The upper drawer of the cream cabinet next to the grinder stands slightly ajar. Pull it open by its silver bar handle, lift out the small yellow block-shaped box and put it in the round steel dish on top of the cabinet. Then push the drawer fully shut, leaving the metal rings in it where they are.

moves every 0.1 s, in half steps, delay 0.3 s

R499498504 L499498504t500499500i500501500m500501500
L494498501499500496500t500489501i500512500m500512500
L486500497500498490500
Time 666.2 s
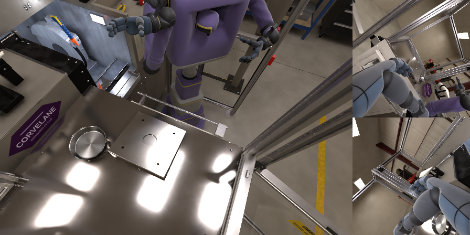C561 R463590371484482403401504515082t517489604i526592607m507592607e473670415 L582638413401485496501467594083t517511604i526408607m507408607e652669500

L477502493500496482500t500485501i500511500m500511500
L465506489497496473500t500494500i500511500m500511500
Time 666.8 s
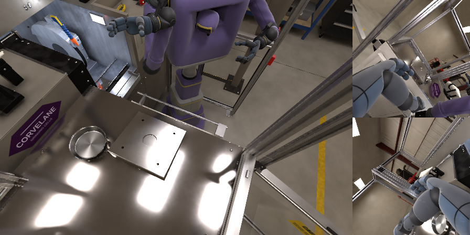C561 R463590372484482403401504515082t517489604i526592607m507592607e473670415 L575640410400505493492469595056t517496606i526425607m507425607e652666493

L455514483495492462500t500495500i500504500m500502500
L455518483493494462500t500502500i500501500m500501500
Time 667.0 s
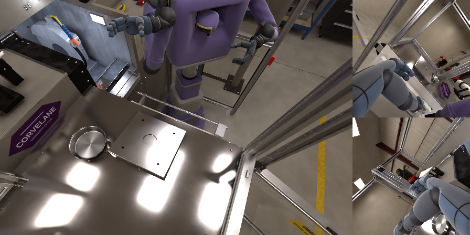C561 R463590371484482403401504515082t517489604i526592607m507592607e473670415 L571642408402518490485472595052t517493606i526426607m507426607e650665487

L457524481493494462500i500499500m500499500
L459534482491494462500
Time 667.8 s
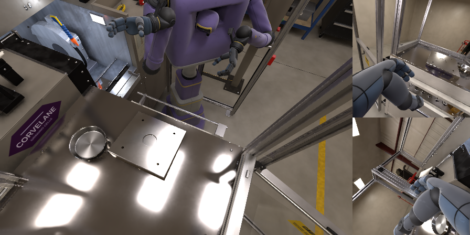C561 R463590371484483403401505515082t517489604i526592607m507592607e473670415 L554663397428565476471503596049t517492605i526427606m507427606e636665471

L492600478475506473500e478526516
L493594476477508471500
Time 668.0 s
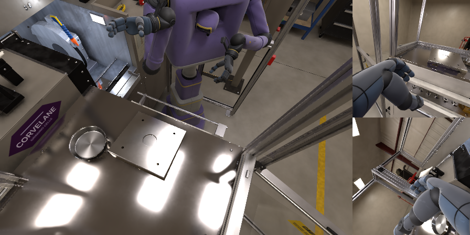C561 R463590371484483403401505515082t517489604i526592607m507592607e473670415 L553671395432568473473512596049t517492605i526427606m507427606e635669473

L497580475480512469500
L501568474484516470500
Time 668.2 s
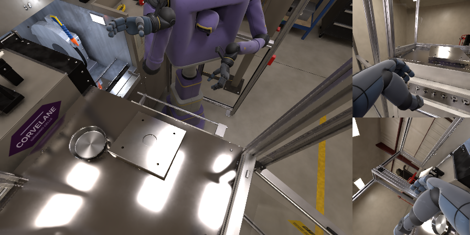C561 R463590371484482403401505515082t517489604i526592607m507592607e473670415 L552683392439572468478523595049t517492605i526427606m507427606e633671475

L509552473488518469500
L514540472492518468500
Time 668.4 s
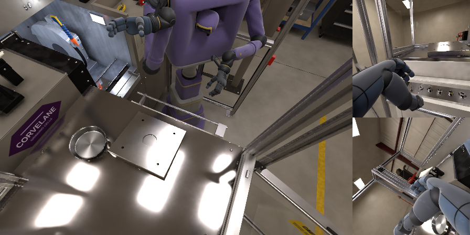C561 R463590371484483403401505515082t517489604i526592607m507592607e473670415 L552694389447577464487535593049t517492605i526427606m507427606e630673475

L516534473494520468500
L515528475496520469500
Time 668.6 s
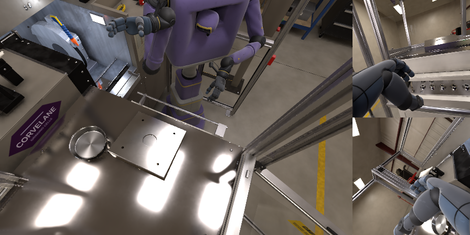C561 R463590371484483403401505515082t517489604i526592607m507592607e473670415 L553699386452580464496539592049t517492605i526427606m507427606e630672473

L516528473498520469500e502450451
L514534470498520469500e492450449
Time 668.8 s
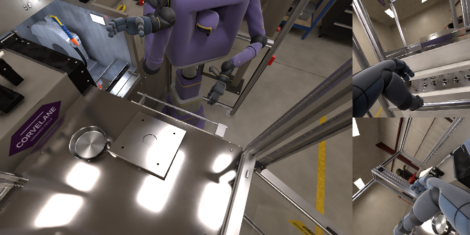C561 R463590371484483403401504515082t517489604i526592607m507592607e473670415 L555703383459585466507541591049t517492605i526427606m507427606e630668469

L511546467498520471500
L504558468499516475500
